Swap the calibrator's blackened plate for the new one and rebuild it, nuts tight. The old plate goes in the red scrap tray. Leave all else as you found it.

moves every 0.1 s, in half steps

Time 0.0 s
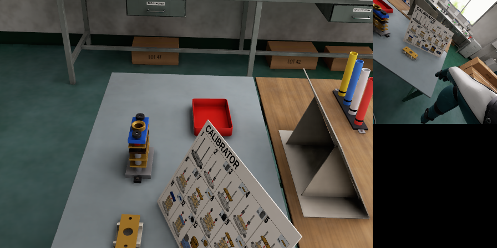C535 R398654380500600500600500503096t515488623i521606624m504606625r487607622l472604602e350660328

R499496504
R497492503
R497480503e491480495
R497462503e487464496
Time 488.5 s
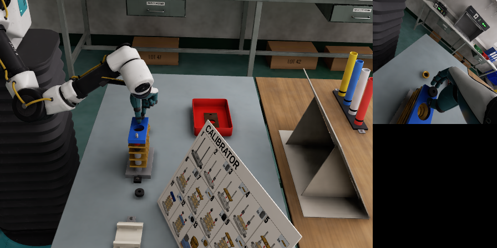C535 R469679515500600500503500600032t515523625i524570626m506571625r490540566l479539560e397657493

Rt500506500i500494500m500495500
Rt500506500i500494500m500495500
Rt500501500i500498500m500495500
Rt500506498i499496499m500498499
Rt501517494i498491497m499493497r500500498l500501498
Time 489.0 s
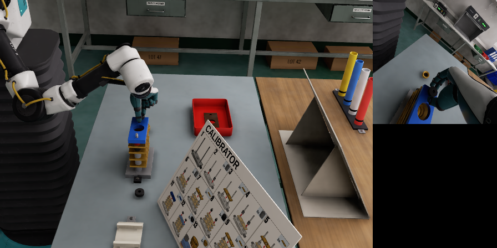C535 R469679515500600500503500600022t515528625i524565626m506566626r490540566l479539560e397657493

Rt503528490i498486495m499489495r500500497l501500497
Rt503529489i498485495m499487495l501500497
Ri498484495m500487495r500500497l501500497
R499494503500502500500r500500497
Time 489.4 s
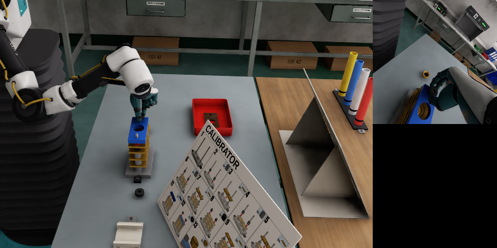C535 R469680515500600500503500600019t515530624i525564626m505565625r490540563l480539556e397657493

R499494503500506500500r500500497l500500498
R497496504500514500500r500500497l500500498
R497496504500524500500
R499496503500532500500r500501497l500501498
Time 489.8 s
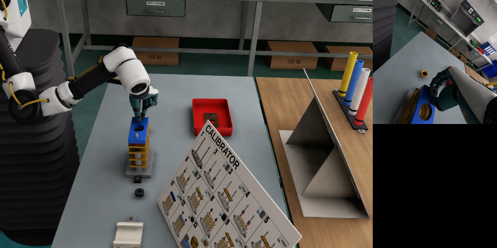C535 R469679515499600500515500599019t514530624i525563626m506565625r491540559l479539554e395657491

R499494503499538498500
R499494503499540498500
R499496503500542500500r499501499l500501499
R499496503500542500500
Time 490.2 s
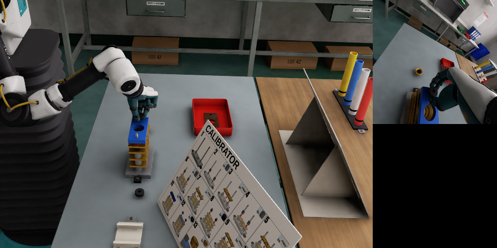C535 R469679515499600501541500591019t513530624i525563626m506565625r490541557l479541552e388658487

R499496503500542500500
R499496503500542500500t506528489r500501499l500501499
R499496503500542500500
R499496503499542498500
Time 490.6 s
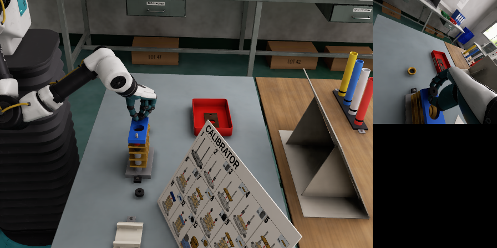C535 R469679515500600501565500576019t514530624i525563626m506565625r490542556l478542551e382660485

R499496503499542498500
R499496503500542500500
R501496502498542501500
R501496502498540501500
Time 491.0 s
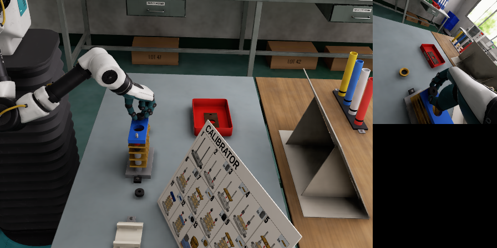C535 R469679515500600501584500555019t515530624i525563626m506564625r490542556l478542551e378663488

R499498503498540501500
R499498503500542500500
R499496503500542500500
R501496502498542501500
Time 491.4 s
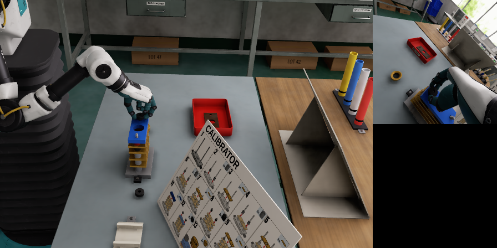C535 R469679515500600501596500529019t515530624i525563626m506564625r490542556l478542551e377669496

R501496502498542501500
R501496502498542501500
R501496502499542498500
R501496502498542501500
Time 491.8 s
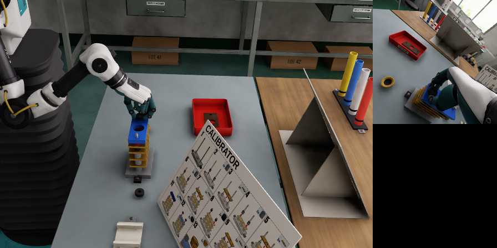C535 R469679515500600501600500504019t515530624i525563626m506564625r490542556l478542551e378674508

R501496502498540501500
R501496502498542501500
R501496502500542500500
R500496500498542501500
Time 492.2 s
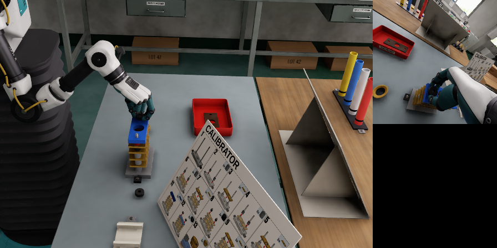C535 R469679515500600501596500473019t515530624i525563626m506564625r490542556l478542551e380677522

R500496500498540501500t506528489i496485494r500501500
R500496500498542501500
R500496500498542501500
R501496502498542501500
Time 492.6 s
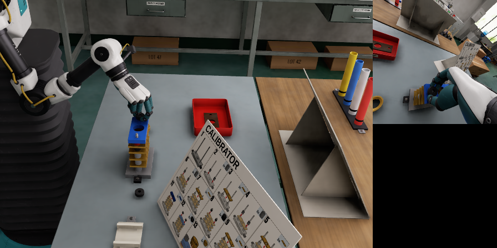C535 R469679515500600500585500447019t517529624i524564625m506563625r490543556l478542551e383677532

R501496502499542498500
R500496500499542498500
R500496500500542500500
R500496500498542501500t502528489m500490495
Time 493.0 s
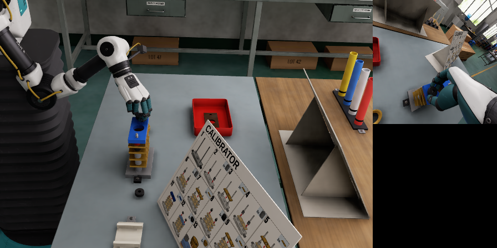C535 R469680515500600501567500425019t517529625i524563625m506563625r490543556l478542551e386675540

R500496500498542501500
R500496500500540500500
R500496500500542500500
R500496500500542500500
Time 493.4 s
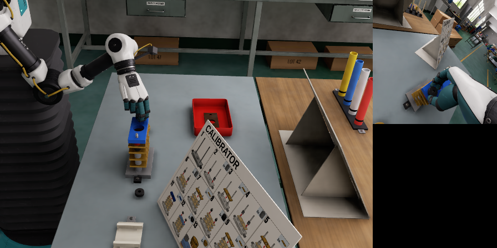C535 R469680515500600500543500410019t516529624i524563625m506563624r490543556l478542551e390673544

R499496503498542501500
R499496503500540500500
R498496501500536500500
R498496501500530500500
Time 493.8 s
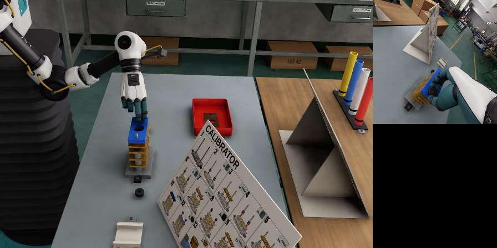C535 R469680515501600500519500402019t515529624i524563625m506564625r490543556l478542551e394671546

R498496501500520500500
R498496501500512500500
hold
hold
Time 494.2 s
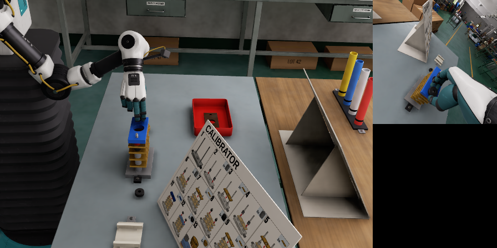C535 R469680515501600500511500401019t515529624i524563625m506564625r490543556l478542551e396670547

R498496501500492500500t503522493i498489497m500492497
R498496501500482500500t501508498i499496499m500497499
R498496501500466500500t500499500i500501500m500501500
R498498501500452500500t500497500i500503500m500503500
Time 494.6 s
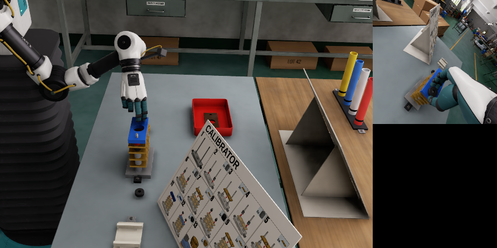C535 R469679515500600500522500403021t515528625i524564626m506564625r490543556l478542551e394671546

R498498501500440500500t500496500i500505500m500505500
R496496502500430500500t500490499i500511500m500512500r500499502l501498502
R496496502499426498500t500489499i500509500m500508500r500498506l500499503
R496496502499426498500t500494500r500499504l501498506
